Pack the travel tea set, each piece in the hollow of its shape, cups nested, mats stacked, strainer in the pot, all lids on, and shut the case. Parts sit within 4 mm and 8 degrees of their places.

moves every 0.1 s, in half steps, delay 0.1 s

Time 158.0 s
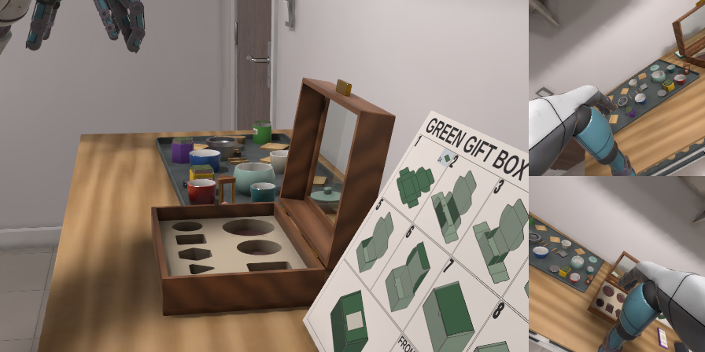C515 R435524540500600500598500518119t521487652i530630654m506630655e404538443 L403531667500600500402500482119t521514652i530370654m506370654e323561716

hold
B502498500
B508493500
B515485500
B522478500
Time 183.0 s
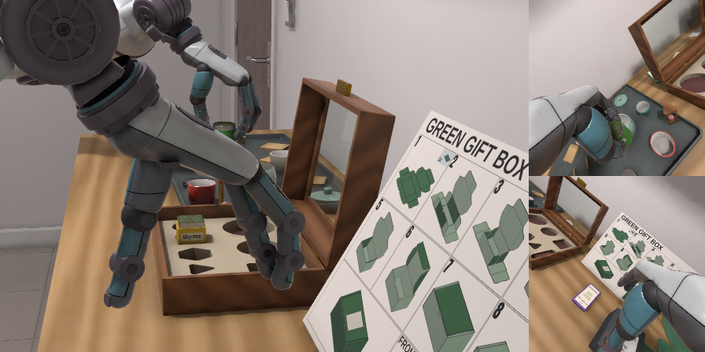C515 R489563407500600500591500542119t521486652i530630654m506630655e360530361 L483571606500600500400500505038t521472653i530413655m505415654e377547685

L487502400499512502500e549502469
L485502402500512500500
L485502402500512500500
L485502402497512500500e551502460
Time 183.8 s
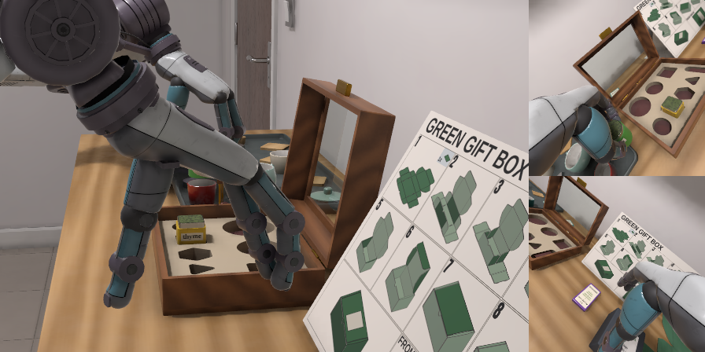C515 R489563407500600500591500542119t521486652i530630654m506630655e360531361 L476572563500600500402500522038t521472653i530413655m505415654e399549668

L487512412500510500500
L487522427500510500500
L491540455
L496554480e501528493
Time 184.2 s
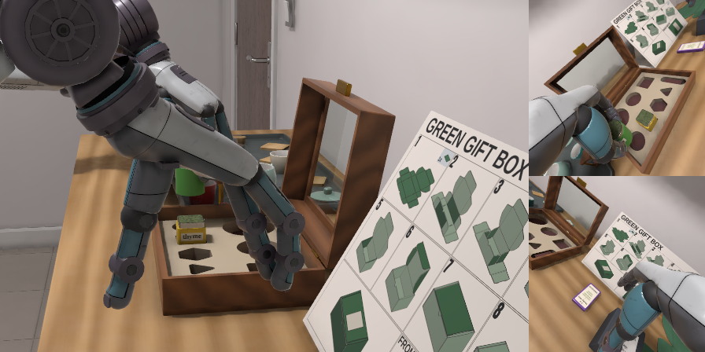C515 R489564407500600500591500542119t521486652i530630654m506630655e361531361 L473575544500600501405500530038t521472653i530413655m505415654e409551657

L498554496
L500538500
L499520502
hold
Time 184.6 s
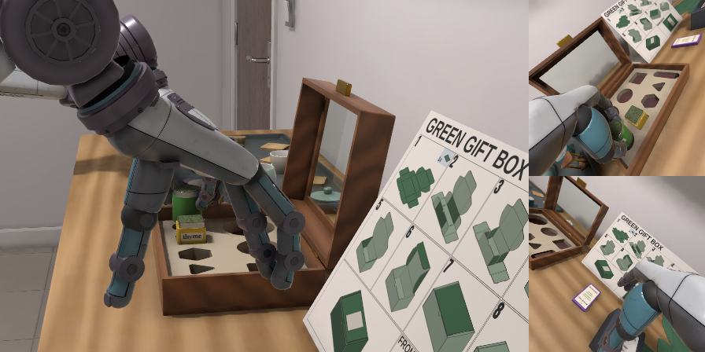C515 R489563407500600500591500542119t521486652i530630654m506630655e360531361 L472585541500600500405500531038t521472653i530413655m505415654e409556656

L500498500
hold
hold
L500504503498500499500
L499506504497500497500
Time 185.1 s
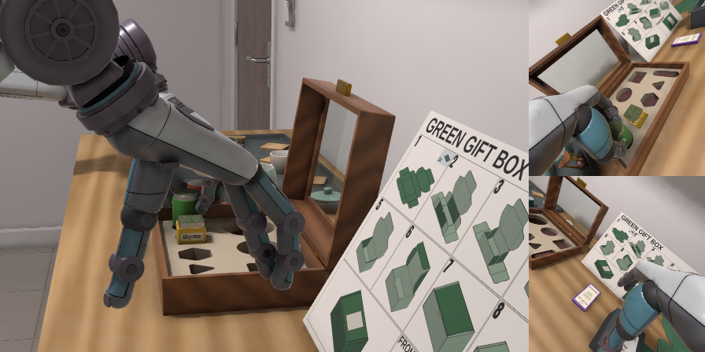C515 R489563407500600500591500542119t521486652i530630654m506630655e360531361 L472586541500600500405500531038t521472653i530413655m505415654e409557656

L499504504
hold
L500504500
L500510500
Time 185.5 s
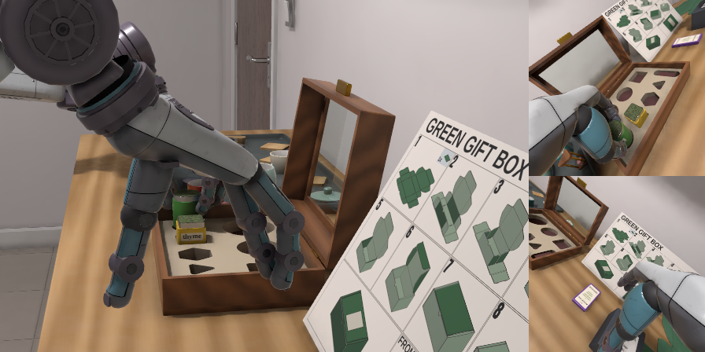C515 R489563407500600500591500542119t521486652i530630654m506630655e360531361 L472587542501600499405501531038t521472653i530413655m505415654e408558657

L500512500
L500512500
L500510500
L500510500
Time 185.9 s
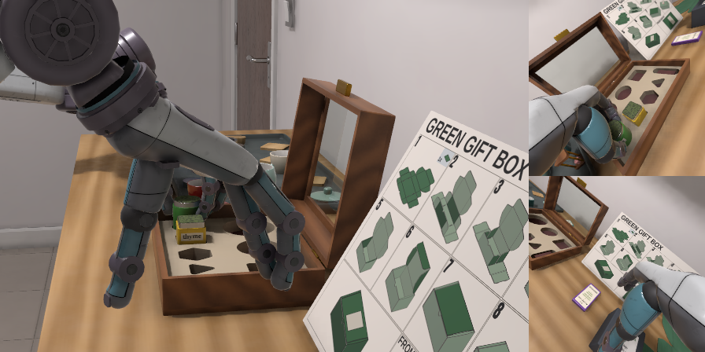C515 R489563407500600500591500542119t521486652i530630654m506630655e360531361 L472589542501600499405501531038t521472653i530413655m505415654e407559657

L500510500
L500512500
L500512500
L500512500
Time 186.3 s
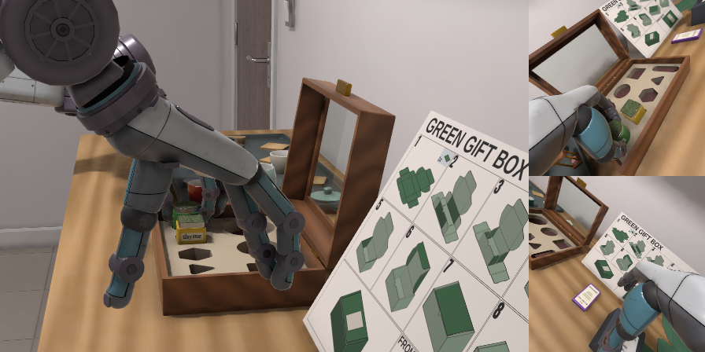C515 R489563407500600500591500542119t521486652i530630654m506630655e360531361 L472592542501600499405501531038t521472653i530413655m505415654e407561657

L500508500
L500500500
hold
hold
hold
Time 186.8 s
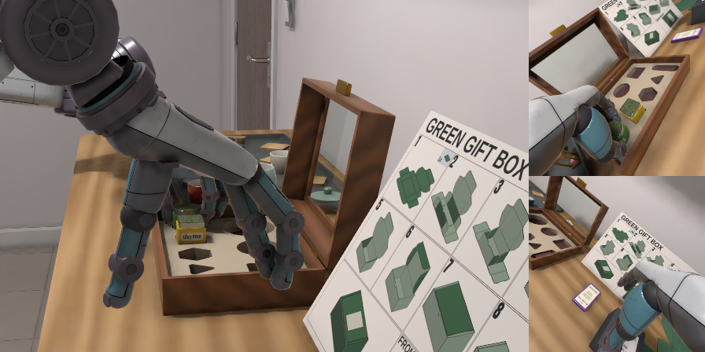C515 R489563407500600500591500542119t521486652i530630654m506630655e360531361 L472592542501600499405501531038t521472653i530413655m505415654e407561657

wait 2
Lt501488498i500510498
Lt500494499i500505499m500501500
Lt500501500i500499500m500499500
hold
Li500499500m500499500
Lt500501500i500499500m500499500
Lt500502500i500498500m500498500
Lt500504500i500497500m500497500
Lt500503500
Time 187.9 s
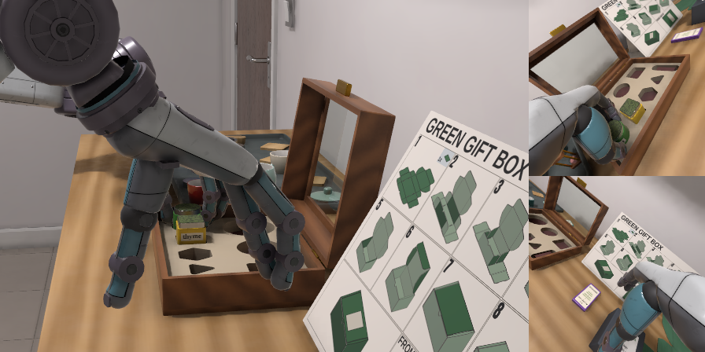C515 R489563407500600500591500542119t521486652i530630654m506630655e360531361 L472592542501600499405501531043t520475653i530411655m505413654e407561657

hold
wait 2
L501500498
hold
hold
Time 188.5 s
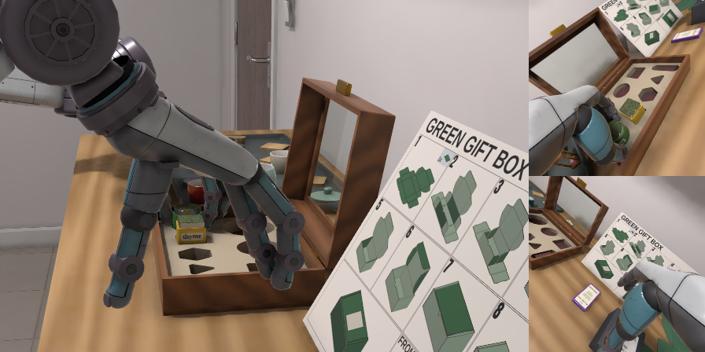C515 R489563407500600500591500542119t521486652i530630654m506630655e360531361 L472592542501600499405501531048t520477653i530408655m505410654e407561657

L500480500
L499456502
L499434507t501499500m500498500
L498426514500502500500i500499500
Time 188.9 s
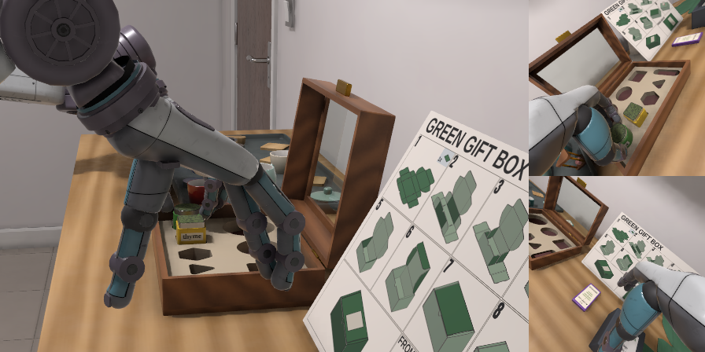C515 R489563407500600500591500542119t521486652i530630654m506630655e360531361 L472586542501600499405501531048t520477653i530408655m505410654e407559657

L498440538500510500500m501498500e482464529
L497464564502518501500t501500500m501498500
L496486587500524503500
L494500598499526502500t500501500i500499499m500498500
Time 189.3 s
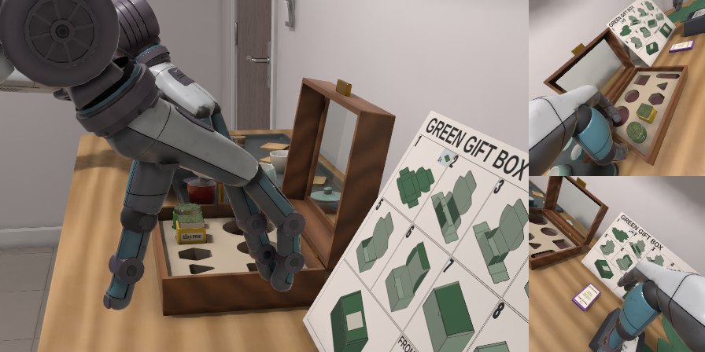C515 R489564407500600500591500542119t521486652i530630654m506630655e360531361 L472575552501600500408501540049t521477653i530407655m506407655e404553663

L492504603499526502500e418500572
L492504603500526500500t500502500
L494502601500526500500i500499500m500499500
L494504601500526503500t500502500i500498500m500499500
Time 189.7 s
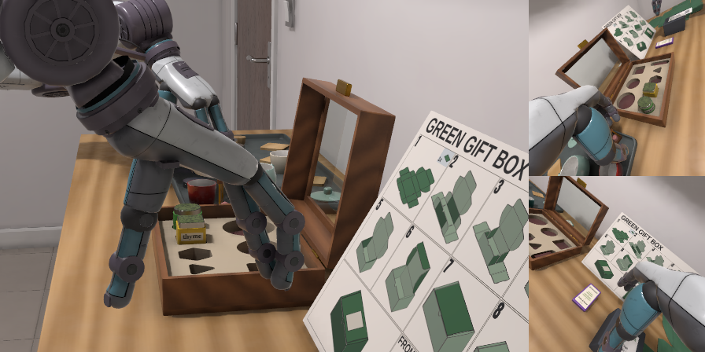C515 R489563407500600500591500542119t521486652i530630654m506630655e360531361 L470576574501600499418501557051t521478653i530406654m506406655e387553678

L494504601500526503500m500499500e435494541
L495502600502526501500t500502500i500498500m500498500
L495502600500526500500
L495504600502528501500t500502500i500499500
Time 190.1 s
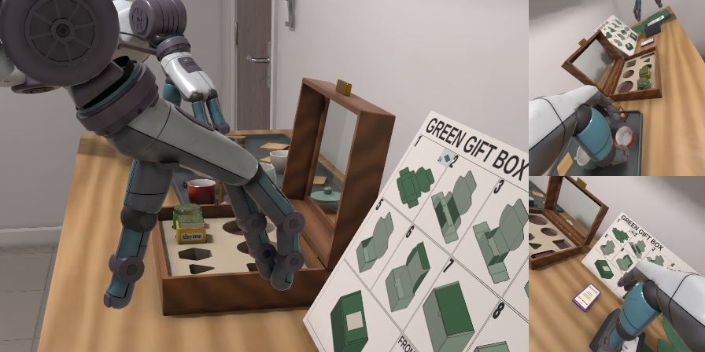C515 R489563407500600500591500542119t521486652i530630654m506630655e360531361 L469576596501600500431501572055t521480653i530404654m506404655e372552688

L494508598502526501500m500499500e457496518
L493514590502524501500
L495532570500520503500
L497554548500512503500
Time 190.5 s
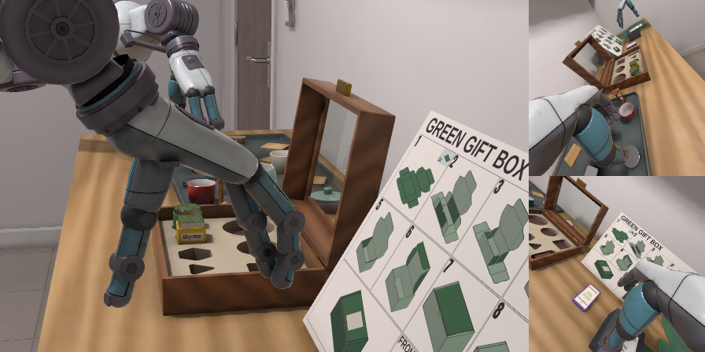C515 R489563407500600500591500542119t521486652i530630654m506630655e360530361 L468578616501600500446501584057t521481653i530404654m506403655e362552692

L500566527502506501500
L501570508e487516502
L500558500
L500540500
